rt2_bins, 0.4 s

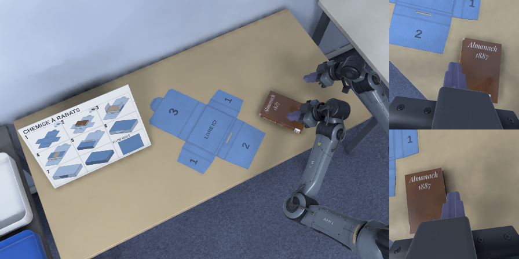R 684 -64 159, 53 32 -79, 52 -85 0, 0. L 582 100 158, 52 32 -79, 52 -85 0, 0. Base. Camera 192 787 1520, 36 -23 -90, -53 -85 0

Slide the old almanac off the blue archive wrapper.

0 128 128 100 128 128 128 255 128 128 99 128 128 128 255 128 128 128
